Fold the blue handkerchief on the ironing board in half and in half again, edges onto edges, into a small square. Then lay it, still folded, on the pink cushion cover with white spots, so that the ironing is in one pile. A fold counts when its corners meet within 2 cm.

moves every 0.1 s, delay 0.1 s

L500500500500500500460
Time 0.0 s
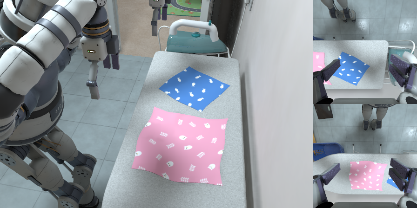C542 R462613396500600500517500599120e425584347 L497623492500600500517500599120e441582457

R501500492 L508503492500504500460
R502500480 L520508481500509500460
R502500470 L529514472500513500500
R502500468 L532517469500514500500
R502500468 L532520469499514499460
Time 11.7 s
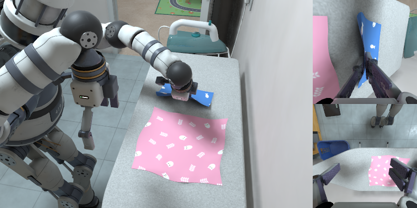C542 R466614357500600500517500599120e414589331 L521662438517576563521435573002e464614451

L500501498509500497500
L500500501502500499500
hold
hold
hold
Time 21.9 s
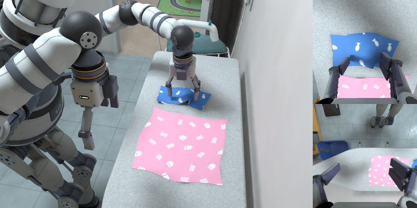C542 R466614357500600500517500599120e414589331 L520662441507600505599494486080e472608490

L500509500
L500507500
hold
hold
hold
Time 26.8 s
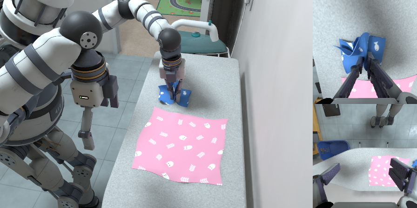C542 R466614357500600500517500599120e414589331 L513664442511599504598489486009e470606497

hold
hold
hold
hold
hold
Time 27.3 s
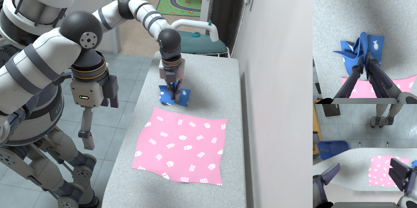C542 R466614357500600500517500599120e414589331 L513664442512599504598489486005e470605497

hold
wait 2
L500502500500500500540
L501502500501500503540
L502502500501500507540
L504502500501500507540
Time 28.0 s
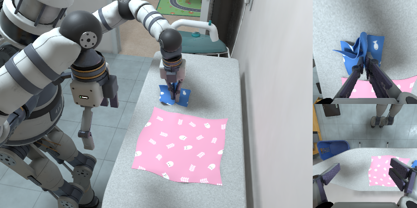C542 R466614357500600500517500599120e414589331 L513664442507600505599493486005e471606495

L506502499501500505540
L507501499501499503540
L506500499500499501540
L504501499500500500528
hold
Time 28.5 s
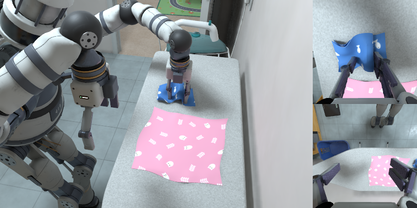C542 R466614357500600500517500599120e414589331 L516664442502600506599499486060e472608491

L501500500
hold
hold
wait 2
L500503500
L500505500
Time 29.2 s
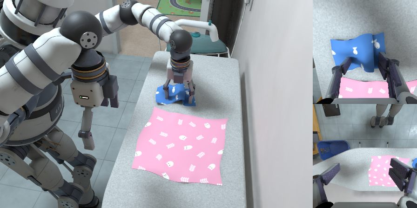C542 R466614357500600500517500599120e414589331 L516665442502600506599498486072e472608491

L500505500
hold
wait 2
L501504500500500500526
L501506500
L502507500
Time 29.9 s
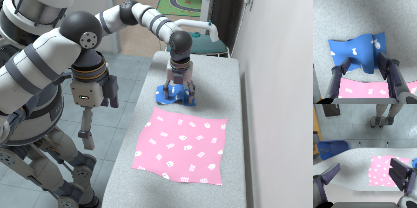C542 R466614357500600500517500599120e414589331 L516665442502600506599499486073e472609491

L503508500
hold
hold
L500502500
L500502500500500500497
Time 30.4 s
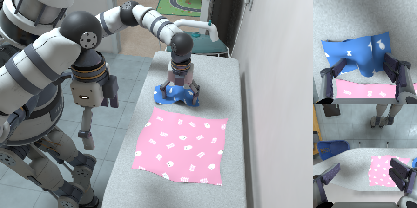C542 R466614357500600500517500599120e414589331 L517667442502600506599499486098e473609491

L501502500500500500509
hold
hold
hold
L500503500
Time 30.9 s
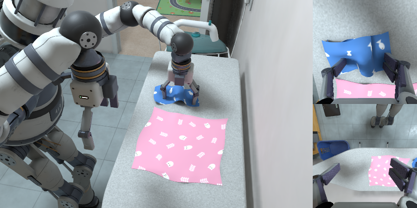C542 R466614357500600500517500599120e414589331 L517667442502600506599499486098e473609490

hold
hold
hold
L501504500500500500515
L501505500
L502507500
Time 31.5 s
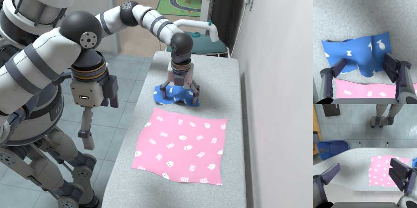C542 R466614357500600500517500599120e414589331 L517667442502600505599499486099e473609491

L502508499
L502508499
hold
hold
hold
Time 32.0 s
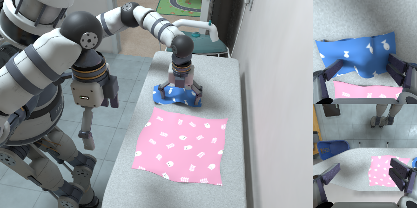C542 R466614357500600500517500599120e414589331 L517668441502600505599499486114e473610490

hold
hold
L501496500
L502490500
L501482498
L498477496
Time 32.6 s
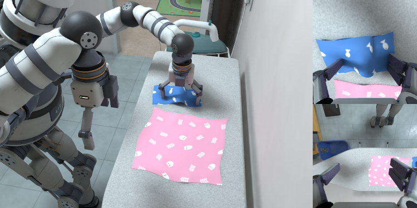C542 R466614357500600500517500599120e414589331 L518666441502600505599499486114e472609489

L496478496
L496483497
L498491498
hold
hold
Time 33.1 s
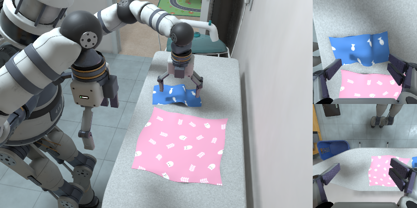C542 R466614357500600500517500599120e414589331 L516657440502600505599499486115e471605488

hold
L498500500499498498460
L496500499498497497460
L496499500498497496460
L496499499497497496500e500499511
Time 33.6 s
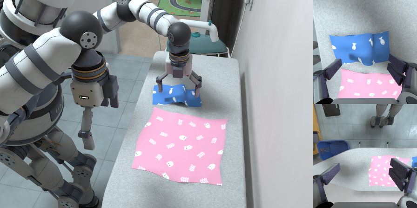C542 R466614357500600500517500599120e414589331 L515657440506600504599495489113e470604490

L496499499497496497460
L497499499497496497460
L498499500499498498477
L499500500
hold
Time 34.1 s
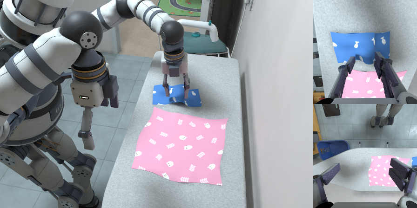C542 R466614357500600500517500599120e414589331 L514657439511599501599490494052e469603494

hold
L500507500499500500500
L500513500499500499500
L500515500500500500500
L501512500500500503500
L501509500500500506500
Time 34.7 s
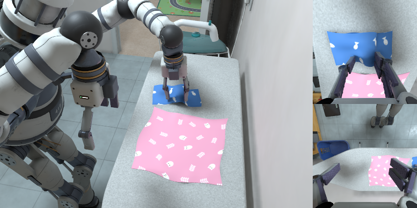C542 R466614357500600500517500599120e414589331 L514662439510599501599490494052e470605495

L501507500500500507500
L501506499501500506500
L501505499501500505500
hold
hold
